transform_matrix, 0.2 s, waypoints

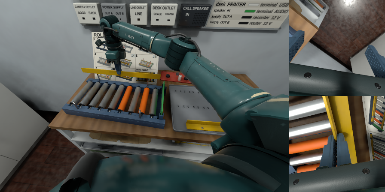R 610 -115 143, 0 0 -100, 83 -55 0, 4. L 433 340 256, 0 0 -100, 0 100 0, 110. Base. Head -24 45. Camera 104 -33 455, 64 -29 -71, -41 -91 0
right matrix: 0.555 0.832 0.001 0.610 0.832 -0.555 -0.004 -0.115 -0.002 0.003 -1.000 0.143; gripper: 0.004
left matrix: -1.000 0.002 0.001 0.433 0.002 1.000 -0.001 0.340 -0.001 -0.001 -1.000 0.256; gripper: 0.110
base: 0.000 0.000 0.000
head: -0.423 0.788

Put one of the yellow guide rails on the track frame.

right matrix: 0.556 0.831 0.002 0.610 0.831 -0.556 0.002 -0.115 0.003 0.001 -1.000 0.143; gripper: 0.000
left matrix: -1.000 0.002 0.001 0.433 0.002 1.000 -0.001 0.340 -0.001 -0.001 -1.000 0.257
